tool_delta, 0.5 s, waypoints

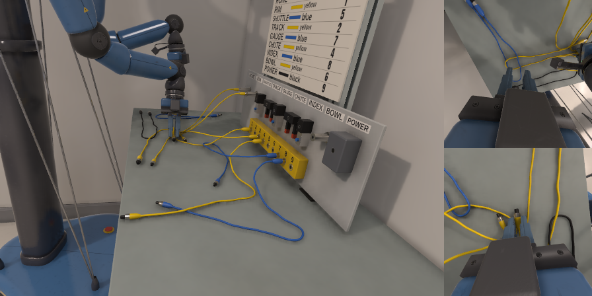R -134 341 913, 9 91 -41, -98 0 -20, 14. L -155 200 1153, 17 99 -4, -21 -1 -98, 25. Base. Camera 362, 4 38 92, 99 -12 0

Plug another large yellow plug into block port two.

R517499464500500500487 L500500500 B500499500
